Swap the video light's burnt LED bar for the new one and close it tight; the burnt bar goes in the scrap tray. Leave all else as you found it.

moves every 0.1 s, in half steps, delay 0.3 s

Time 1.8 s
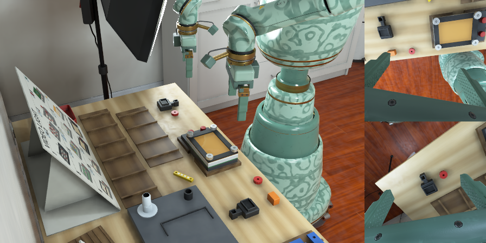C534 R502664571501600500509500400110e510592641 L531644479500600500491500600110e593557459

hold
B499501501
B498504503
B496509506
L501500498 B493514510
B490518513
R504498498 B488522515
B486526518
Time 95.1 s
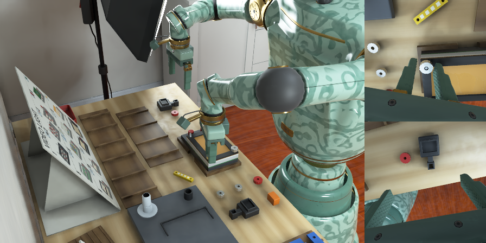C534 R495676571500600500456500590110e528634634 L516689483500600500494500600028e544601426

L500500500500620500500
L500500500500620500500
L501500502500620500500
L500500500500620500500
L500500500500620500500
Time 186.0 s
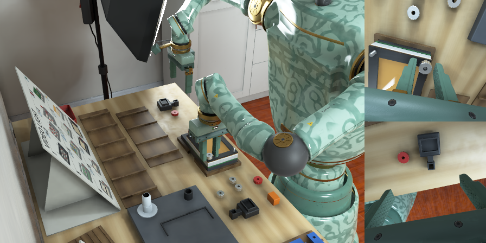C534 R496680572500600500456500590108e525613637 L515689483501600500412501453028e550635420

L502500500500380500500
L502500500500380500500
L502498500500380500500
L500498500500380500500
L500498500500380502500
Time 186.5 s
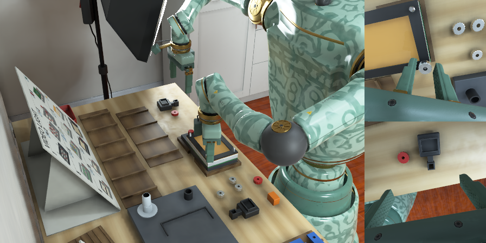C534 R496680572500600500456500590108e525613637 L516689483500600500514500401028e548627419

L500500500500378502500
L502500500500380500500
L502498499500380500500
L500498498500380500500e498476501
L500498500500380500500
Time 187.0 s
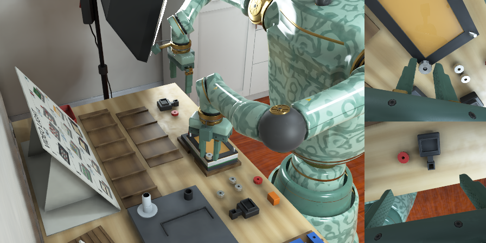C534 R496680572500600500456500590108e525613637 L515689483500600500595500469028e546619420

L502500500500380500500
L502498500500380502500
L502498500500380502500
L502500499500380500500
L500500498500380500500
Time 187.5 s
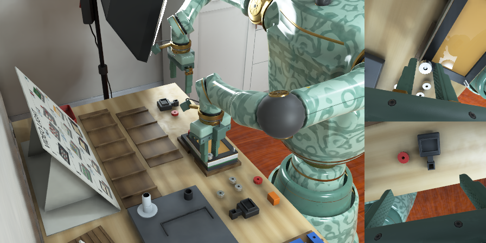C534 R496680572500600500456500590108e525613637 L515689483500600500569500572028e545611421

L500498500500380500500
L502498500500406500482
L502498500500454500500
L500500500500488500500
hold
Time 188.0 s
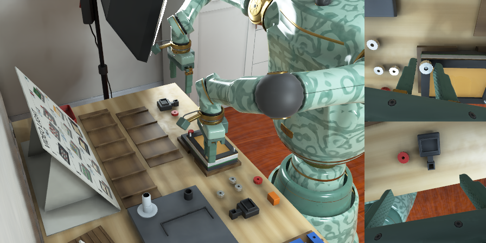C534 R496680572500600500456499590108e525613637 L515689483500600500476500597028e544602425

L500500500500528500500
L502500500500574500500
L502498500502608500500
L502498500502620500500
L500498500500620500500
